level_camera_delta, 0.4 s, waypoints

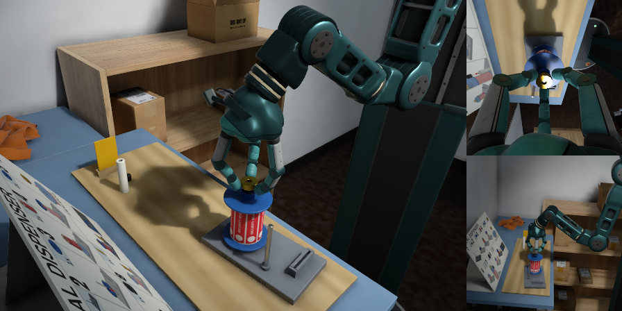R 38 334 484, 0 100 1, 95 0 31, 29, tips 0 -21 153, 21 12 152, -21 12 153. Camera 1344, 2 51 86, 100 -4 0

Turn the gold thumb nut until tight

R501501500499574500480t500509495i488493494m515492493
